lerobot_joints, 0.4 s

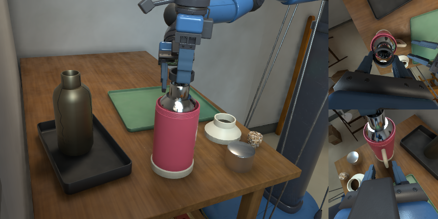R joints 0 2 87 40 -65 -65, 532 -87 162, 40 58 -71, 82 -57 0, 50. L joints -21 35 65 0 -100 160, 601 15 250, 0 0 -100, -66 -75 0, 54. Torso joints 845. Base. Camera 1001 454 461, -56 -69 -46, -80 60 7
{"right_j1.pos": 0.2, "right_j2.pos": 1.6, "right_j3.pos": 86.5, "right_j4.pos": 40.0, "right_j5.pos": -65.1, "right_j6.pos": -65.4, "right_grip.pos": 53, "left_j1.pos": -21.1, "left_j2.pos": 35.2, "left_j3.pos": 64.8, "left_j4.pos": 0.0, "left_j5.pos": -100.0, "left_j6.pos": 159.7, "left_grip.pos": 57, "t1.pos": 845.0, "forward.pos": 0.0, "left.pos": 0.0, "turn_left.pos": 0.0}

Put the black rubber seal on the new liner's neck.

{"right_j1.pos": 0.1, "right_j2.pos": 2.5, "right_j3.pos": 84.7, "right_j4.pos": 40.4, "right_j5.pos": -64.6, "right_j6.pos": -66.4, "right_grip.pos": 53, "left_j1.pos": -21.2, "left_j2.pos": 35.1, "left_j3.pos": 64.1, "left_j4.pos": 0.0, "left_j5.pos": -99.2, "left_j6.pos": 159.8, "left_grip.pos": 47, "t1.pos": 845.0, "forward.pos": -0.1, "left.pos": -0.1, "turn_left.pos": 0.0}
